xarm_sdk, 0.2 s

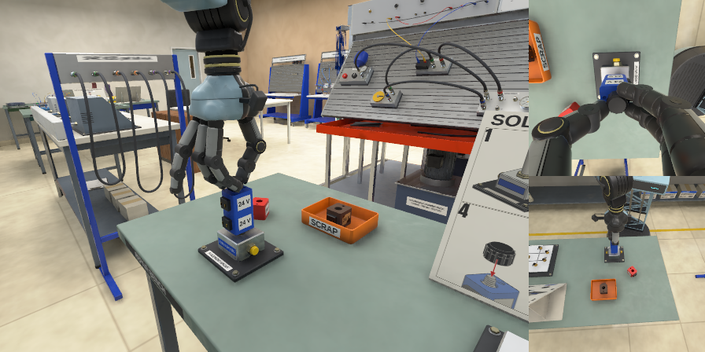R 696 9 965, 0 0 -100, -97 -25 0, 19, tips 0 -22 175, 30 8 177, 0 20 177, -30 95 176. Camera 574 -483 1135, 34 88 -33, 93 -37 -4
arm.set_servo_cartesian([696.0, 8.7, 964.7, -179.9, 0.0, -75.3])
arm.set_gripper_position(108)
arm.move_thumb(0.0, -22.2, 174.7)
arm.move_index(30.3, 8.5, 176.7)
arm.move_middle(0.0, 20.4, 177.0)
arm.move_ring(-30.3, 94.6, 176.0)

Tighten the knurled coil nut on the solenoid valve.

arm.set_servo_cartesian([696.7, 8.6, 965.6, -180.0, 0.1, -83.6])
arm.set_gripper_position(26)
arm.move_thumb(0.0, 6.6, 160.8)
arm.move_index(30.3, -9.7, 167.5)
arm.move_middle(0.0, -2.8, 167.6)
arm.move_ring(-30.3, 94.2, 176.0)
